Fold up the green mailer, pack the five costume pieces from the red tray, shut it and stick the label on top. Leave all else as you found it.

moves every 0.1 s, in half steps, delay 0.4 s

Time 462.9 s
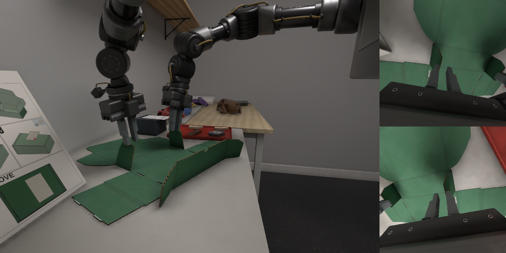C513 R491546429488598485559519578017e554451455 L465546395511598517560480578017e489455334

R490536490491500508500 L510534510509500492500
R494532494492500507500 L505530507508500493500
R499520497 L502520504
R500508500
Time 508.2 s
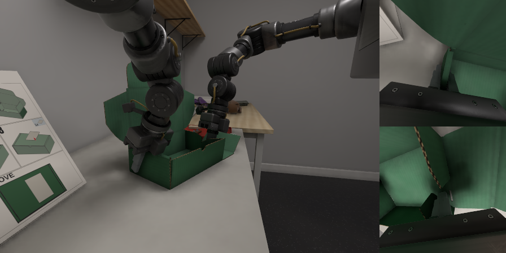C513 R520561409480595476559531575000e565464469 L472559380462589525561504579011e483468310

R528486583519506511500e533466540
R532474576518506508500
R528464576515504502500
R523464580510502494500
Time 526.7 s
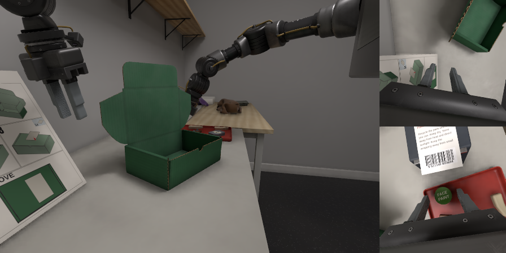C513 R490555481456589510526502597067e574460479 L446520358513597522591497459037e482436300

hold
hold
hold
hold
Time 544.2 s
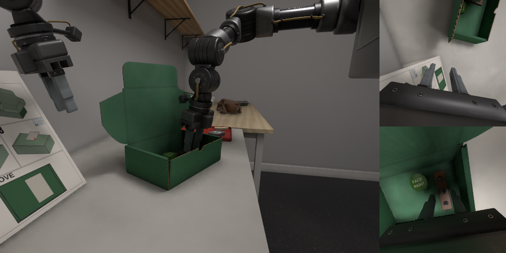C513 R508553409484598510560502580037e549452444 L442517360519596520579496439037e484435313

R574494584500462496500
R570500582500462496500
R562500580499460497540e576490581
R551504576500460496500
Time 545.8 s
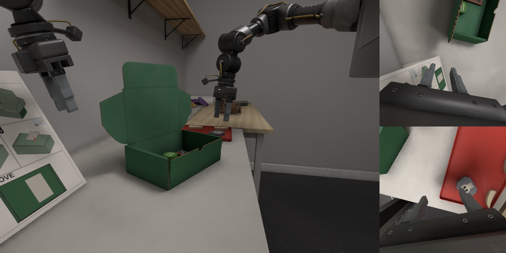C513 R537541463491599495465501594077e590439490 L442517360519596520579497439037e484435313

R503562527501484498500
R501544510503492499500
hold
hold
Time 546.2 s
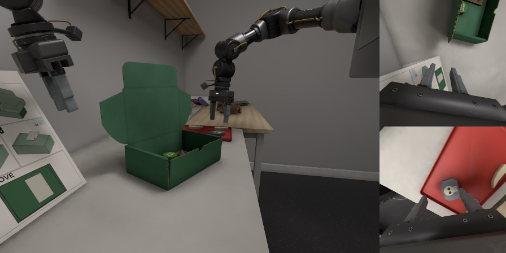C513 R537546477494600493440502580077e592444492 L442517360519596520579497439037e484435313

R503498499
R502500501500500500494
R497506505
R493514508
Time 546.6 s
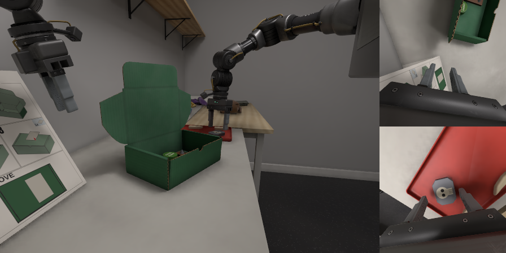C513 R537555481495600493434502575077e591450492 L442517360519596520579497439037e484435313

R497528505
R499538502
R501528498
hold
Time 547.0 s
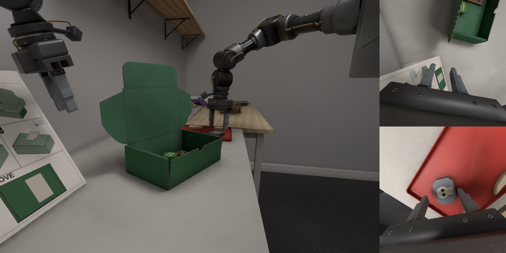C513 R537555481495600493434502575071e591450492 L442517360519596520579497439037e484435313

hold
R500500500500500500495
R500500500
R500500500500500500495
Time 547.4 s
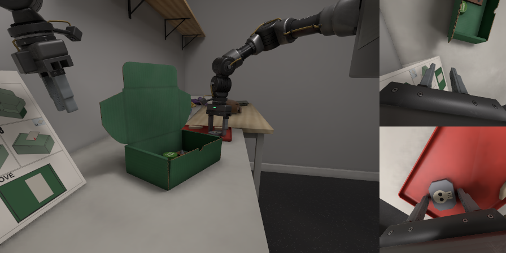C513 R536561482496600493434502575071e589455491 L442517360519596520579497439037e484435313

hold
hold
R503500499500500500504
R501500498500500500504
R500500500
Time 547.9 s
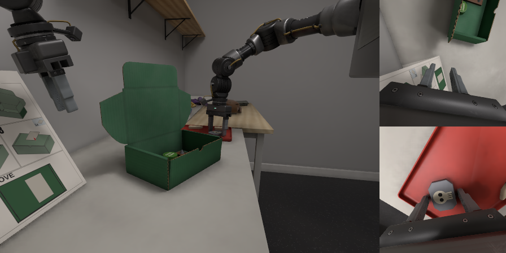C513 R536561482495600493434502575071e589455491 L442517360519596520579497439037e484435313

R500500500500500500495
hold
R500500500500500500495
hold
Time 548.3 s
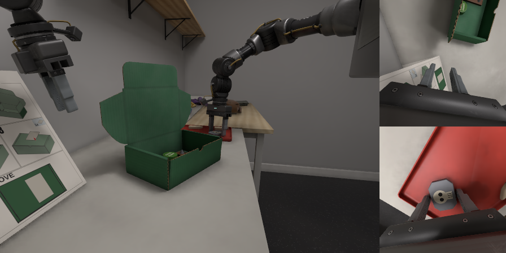C513 R537561482495600493434502575060e589455491 L442517360519596520579497439037e484435313

R500492500500500500495
R500460500500500500504
R500426496500502500500
R499416478500512500500
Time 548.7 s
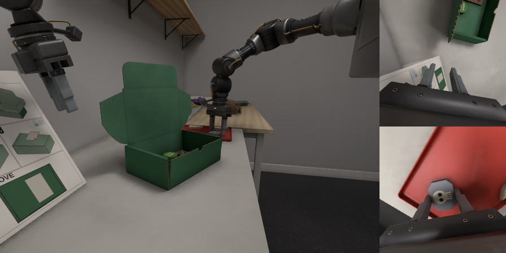C513 R536562482495600493434502575055e589455491 L442517360519596520579497439037e484435313

R499426458500524500500
R500450444498532499500
R501472438498536499500
R504486437500536500500
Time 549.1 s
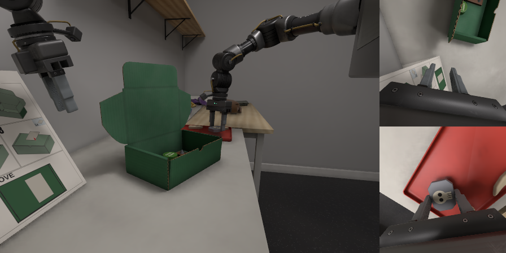C513 R536554482495600493434502575055e591450492 L442517360519596520579496439037e484435313

R504488437500536500500
R504486437500538500500e481492489
R502486437500538500500
R498486432498536499500
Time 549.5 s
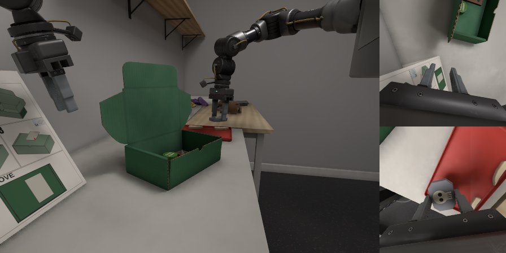C513 R536542471494600494452502588055e592444492 L442517360519596520579497439037e484435313

R494488430498536499500
R486490428500538500500
R480492422500538500500
R470494416500538500500
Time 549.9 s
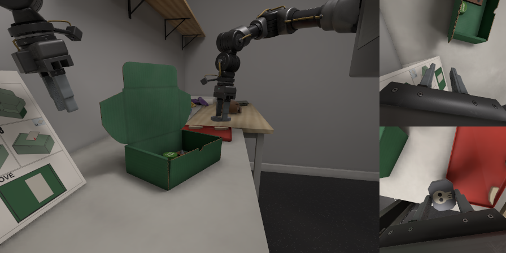C513 R537540458492600497477501597055e588443490 L442517360519596520579497439037e484435313

R463496412500536500500e427498435
R452498410500534500500
R444500410500532500500
R440502412500532500500
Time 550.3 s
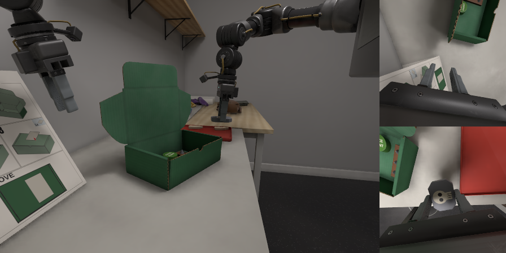C513 R535538442491600498504502600055e579443483 L442517360519596520579497439037e484435313

R439506414500530500500
R438504416500528500500
R436504415499528502500e447500400
R436506415499528502500e452492394
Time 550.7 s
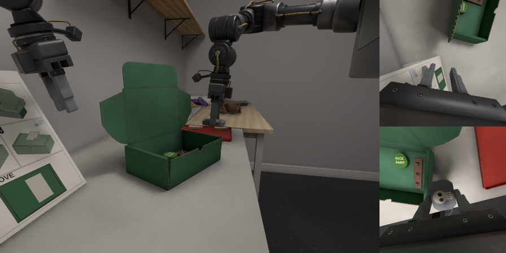C513 R525537424492600501529502596055e563444468 L442517360519596520579497439037e484435313

R439504421501526503500e461498399
R462502450502516501500
R486500480499506502500
R499500502
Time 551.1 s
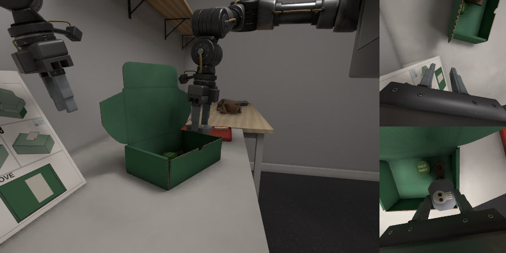C513 R512538405493600502550502587055e551446448 L442517360519596520579497439037e484435313

hold
hold
hold
R499500497
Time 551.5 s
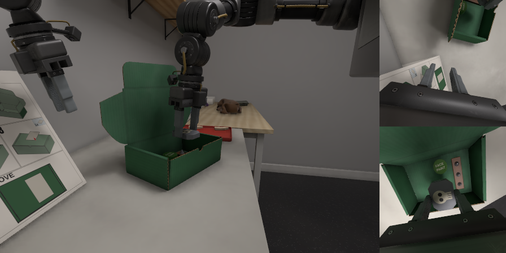C513 R504539394492600504560502580055e546446434 L442518360519596520579497439037e484435313

hold
R500500500
hold
R500500500
